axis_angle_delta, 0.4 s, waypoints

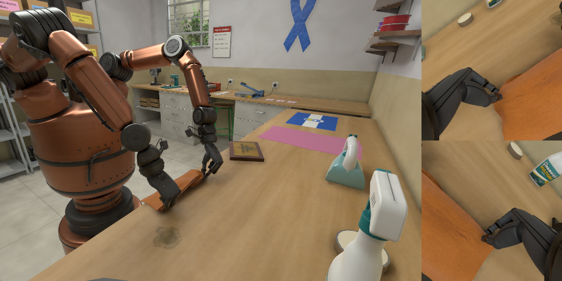R 578 -78 867, -25 14 -96, 97 0 -25, 0, tips 12 28 105, 15 38 104, 5 38 53, -8 36 47. L 579 110 868, -23 -34 -91, -97 0 25, 0, tips 13 -29 105, 15 -41 105, 5 -38 52, -9 -36 47. Camera 932 -417 1246, -50 79 -36, 84 54 2

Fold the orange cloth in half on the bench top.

right position: -0.9 0.0 3.3; rotation: -0.05 -0.96 0.26 0.6; thumb: 0.3 2.3 -0.9; index: 0.4 -2.0 -1.1; middle: 0.0 0.0 0.0; ring: 0.0 0.0 0.0
left position: -0.8 0.0 3.3; rotation: -0.07 -0.86 -0.50 0.7; gripper: 0.1; thumb: 0.2 -2.4 -1.0; index: 0.4 2.2 -1.2; middle: 0.0 0.1 0.1; ring: 0.0 0.0 0.0
